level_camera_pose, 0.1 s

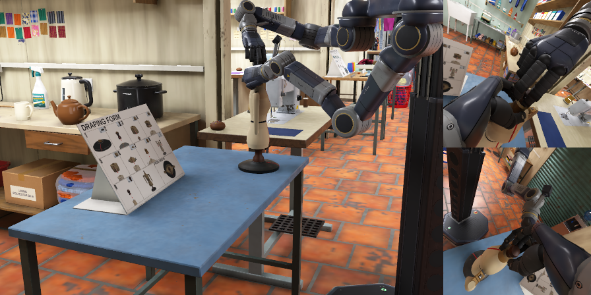R 133 132 1763, 0 100 0, 24 0 -97, 33, tips 15 23 125, 24 71 125, 6 70 125, -10 40 65, -22 39 59. L 132 176 1759, 21 42 88, 97 0 -23, 27, tips 14 -24 124, 24 -64 125, 7 -67 125, -10 -43 56, -22 -42 51. Base. Camera 520, 0 24 97, 100 1 0
R533533691500600500524500403033t500500500i500500500m500500500r500500500l500500500 L533544690521542588597500477027t500500500i500500500m500500500r500500500l500500500 B500500500

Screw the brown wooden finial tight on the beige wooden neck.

R533533691500600500551500414025t500505500i500496500m500495500 L533544690521542588597500477012t501478494i499509497m499513495
